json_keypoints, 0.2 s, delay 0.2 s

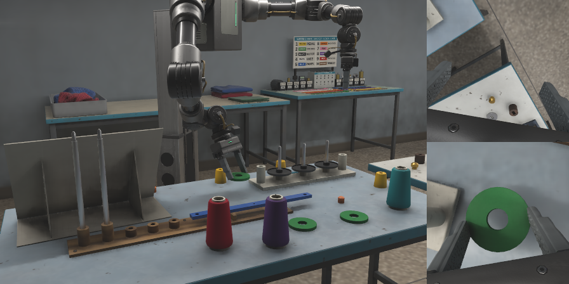R 254 -311 71, 43 -14 -89, -33 -94 -1, 71. L 573 263 327, 0 0 -100, 0 100 0, 110. Camera 649 -1589 485, -34 91 -22, 94 35 -2
{"right": {"points": [201.9, -293.9, 178.2, 268.6, -268.1, 71.7, 238.8, -354.1, 71.0]}, "left": {"points": [573.2, 262.8, 447.1, 573.1, 327.9, 327.1, 573.1, 197.9, 327.1]}}

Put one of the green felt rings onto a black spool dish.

{"right": {"points": [219.7, -302.7, 184.6, 286.3, -280.6, 78.0, 256.2, -361.4, 77.4]}, "left": {"points": [573.0, 262.8, 447.8, 572.8, 327.9, 327.8, 573.0, 197.9, 327.8]}}
